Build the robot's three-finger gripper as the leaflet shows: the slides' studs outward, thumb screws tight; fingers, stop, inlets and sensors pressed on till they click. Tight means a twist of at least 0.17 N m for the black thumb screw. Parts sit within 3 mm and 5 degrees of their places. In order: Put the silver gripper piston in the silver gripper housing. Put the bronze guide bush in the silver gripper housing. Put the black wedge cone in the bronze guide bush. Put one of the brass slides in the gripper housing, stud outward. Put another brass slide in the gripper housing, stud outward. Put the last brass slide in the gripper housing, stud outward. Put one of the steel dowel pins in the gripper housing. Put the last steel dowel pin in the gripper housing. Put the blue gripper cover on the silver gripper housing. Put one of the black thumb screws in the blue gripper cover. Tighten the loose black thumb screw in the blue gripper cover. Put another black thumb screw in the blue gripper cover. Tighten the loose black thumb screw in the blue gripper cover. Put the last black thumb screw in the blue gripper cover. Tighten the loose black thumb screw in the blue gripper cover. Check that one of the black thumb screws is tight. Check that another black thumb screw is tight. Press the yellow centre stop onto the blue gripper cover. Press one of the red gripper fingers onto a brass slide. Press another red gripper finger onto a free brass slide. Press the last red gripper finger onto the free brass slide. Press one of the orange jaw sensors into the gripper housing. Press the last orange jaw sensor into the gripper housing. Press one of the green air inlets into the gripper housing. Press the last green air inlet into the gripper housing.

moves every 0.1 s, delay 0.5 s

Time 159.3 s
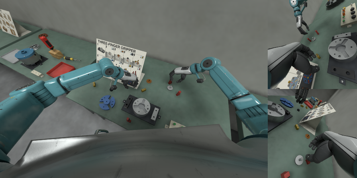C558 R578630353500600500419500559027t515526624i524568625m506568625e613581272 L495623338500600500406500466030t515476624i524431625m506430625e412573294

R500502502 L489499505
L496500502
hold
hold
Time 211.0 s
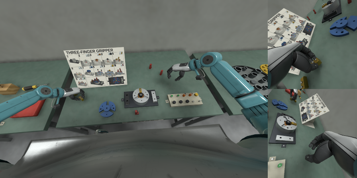C558 R570619351500600500419500559030t515524625i524569626m507570625e616578273 L402651330500600500432500426010t515467624i523441625m505442625e374566254

L556484500497496501500
L556484501498497501500
L555484501498497501500
L555484501498497501500
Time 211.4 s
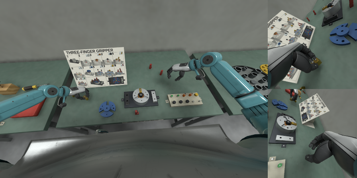C558 R570619351500600500419500559030t515524625i524569626m507570625e616578273 L415647330499600498434498425010t515467624i523441625m505442625e374564256

L556484501498497501500
L556485501497497501500
L556486501497497501500
L557488501498497501500e539513531
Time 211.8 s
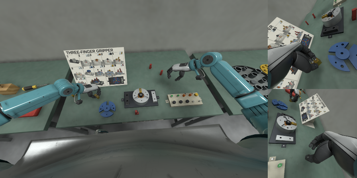C558 R570619351500600500419500559030t515524625i524569626m507570625e616578273 L438641330497600494437494423010t515467624i523441625m505442625e379569262

L557490500498497502500
L557491500498497502500
L558494500498497501500t500482494m500510495
L558497501498497501500
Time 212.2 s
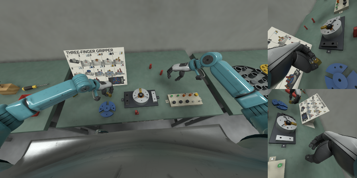C558 R570619351500600500419500559030t515524625i524569626m507570625e616578273 L461634330496599491441490420010t515467624i523441625m505442625e390577273

L557502501498497502500
L556505501498498502500e556500514
L554507501498498501500e554498510
L549509500499498501500e550497505
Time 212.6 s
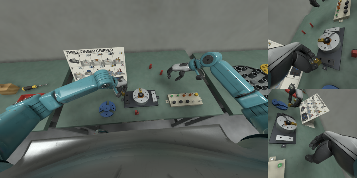C558 R570619351500600500419500559030t515524625i524569626m507570625e616578273 L485630329494599487445486418010t515467624i523441625m505442625e409582285

L533513499499498500500e533496503
L515516499e514495503
L503513501e502495504
L500507501e499496504
